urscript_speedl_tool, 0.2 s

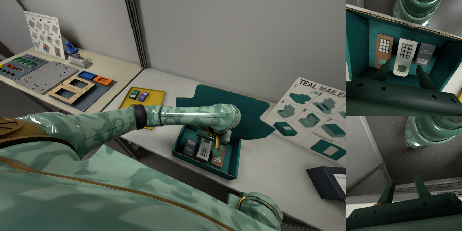R 253 592 -27, 16 99 3, -90 14 42, 50. L 151 499 201, 1 100 1, -92 0 40, 65. Base. Head 24 55. Camera 1444, 0 82 57, 100 0 0

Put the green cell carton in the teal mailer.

speedl(in_tool([0.000, 0.000, 0.000, 0.00, 0.00, 0.00]), a=5) # right
rq_move(140) # right
speedl(in_tool([-0.006, 0.097, -0.126, 0.02, -0.03, -0.04]), a=5) # left
rq_move(104) # left
set_base([0.000, 0.000, 0.00])
set_head([0.00, 0.00])
